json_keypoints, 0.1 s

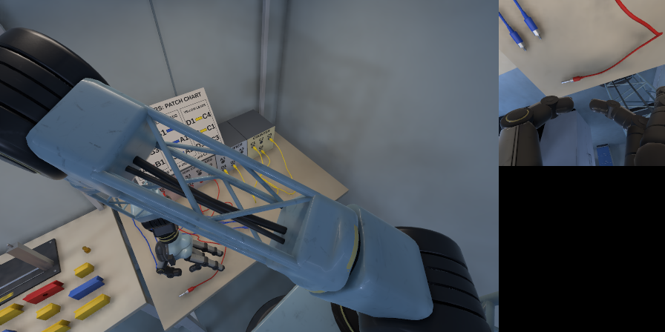R 476 230 116, -33 8 -94, -45 -89 8, 25, tips 0 -25 158, 30 125 157, 0 22 160, -30 125 157. Camera 142 217 952, 51 -42 -75, -64 -77 0
{"arm": {"points": [516.3, 220.3, 228.9, 486.6, 249.8, 114.3, 466.3, 210.3, 118.0], "thumb": [0.0, -25.4, 157.9], "index": [30.3, 124.6, 156.8], "middle": [0.0, 22.5, 159.7], "ring": [-30.3, 124.5, 156.6]}}

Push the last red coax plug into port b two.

{"arm": {"points": [510.1, 220.7, 224.5, 479.6, 251.1, 110.3, 459.4, 211.8, 113.8], "thumb": [0.0, -25.6, 158.0], "index": [30.3, 124.9, 156.6], "middle": [0.0, 22.3, 159.7]}}
